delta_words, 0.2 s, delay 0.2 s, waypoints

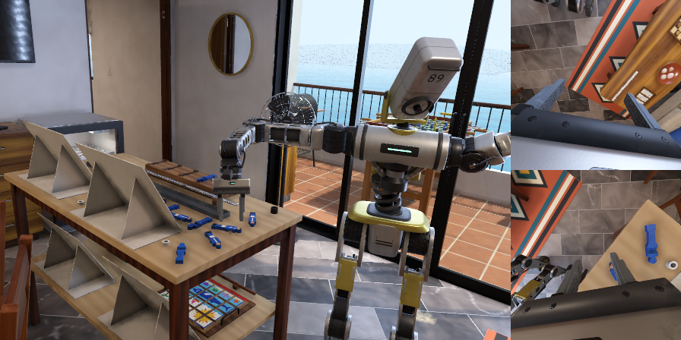R -49 487 1110, 6 96 -29, -99 1 -17, 52. L 706 321 842, 0 100 0, 94 0 -35, 110. Base. Camera 610, 1 29 96, 100 -5 0

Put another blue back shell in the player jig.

R right 0 tipaway 0 L right 1 up 1 tipaway 0 B524499456
